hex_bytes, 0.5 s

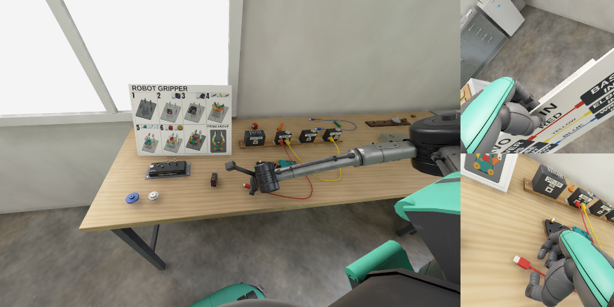R 104 519 361, -9 100 2, 33 1 94, 13, tips 17 27 106, 18 67 108, 6 44 74, -10 41 66, -22 39 60. L -604 152 -255, 15 99 -1, 98 -15 -8, 0, tips 14 -39 125, 19 -51 126, 3 -52 125, -13 -50 122, -27 -54 109. Base. Camera 532, 2 69 72, 100 -3 0

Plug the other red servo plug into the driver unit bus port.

80180B8E980B8017D2DE1800800800800800800800800800800800800800800800800800800800800800FFF800800800800800800800800800800800800800800800800800800
